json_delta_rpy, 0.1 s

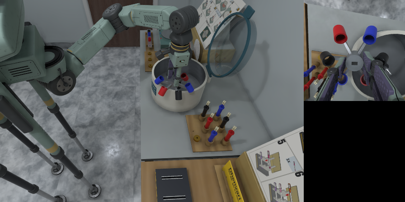R 673 -162 229, 0 0 -100, 18 98 0, 37. Base. Camera 373 -624 732, 25 59 -77, 92 -38 1

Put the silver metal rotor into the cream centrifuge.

{"arm": {"position": {"x": 14.8, "y": 17.6, "z": -0.5}, "rotation": {"roll": 0.1, "pitch": -0.2, "yaw": -1.3}, "grip": 0.18}}
